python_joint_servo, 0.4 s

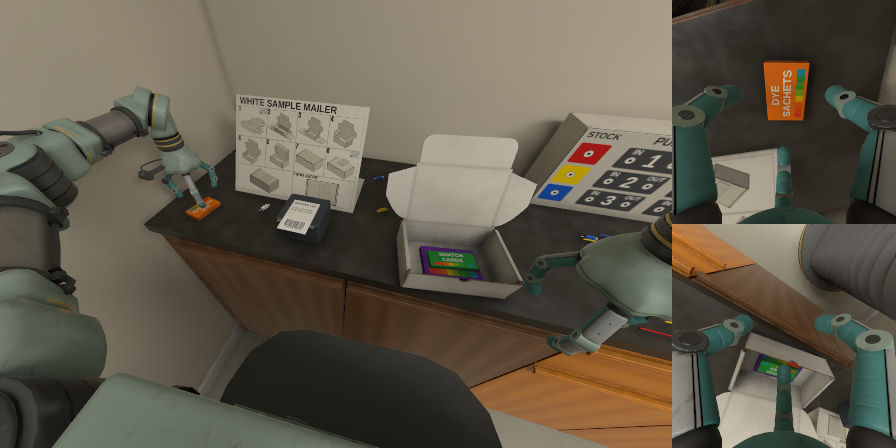R joints 110 64 -81 140 -107 125 126, 298 -271 166, 0 0 -100, 1 100 0, 73, tips 0 -45 146, 39 22 146, -39 22 147. L joints 99 58 -102 59 -118 108 70, 538 541 64, 0 0 -100, -25 97 0, 95, tips 0 56 146, 48 -28 147, -48 -28 146. Torso joints 404. Base. Head 13 46. Camera 104 18 485, 68 15 -72, 22 -98 0
right.servo_j([1.917, 1.116, -1.413, 2.439, -1.876, 2.174, 2.194])
right.gripper.move(0.073)
right.move_thumb(0.000, -0.045, 0.146)
right.move_index(0.039, 0.022, 0.146)
right.move_middle(-0.039, 0.022, 0.147)
left.servo_j([1.732, 1.014, -1.776, 1.022, -2.066, 1.889, 1.219])
left.gripper.move(0.095)
left.move_thumb(0.000, 0.056, 0.146)
left.move_index(0.048, -0.028, 0.147)
left.move_middle(-0.048, -0.028, 0.146)
torso.move(0.404)
base.move(0.000, 0.000, 0.000)
head.move(0.219, 0.799)

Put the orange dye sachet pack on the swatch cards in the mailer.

right.servo_j([1.918, 1.116, -1.413, 2.440, -1.875, 2.175, 2.194])
right.gripper.move(0.074)
right.move_middle(-0.038, 0.022, 0.147)
left.servo_j([1.612, 1.007, -1.736, 1.008, -2.036, 1.769, 1.272])
left.gripper.move(0.096)
left.move_index(0.049, -0.028, 0.147)
left.move_middle(-0.049, -0.028, 0.146)
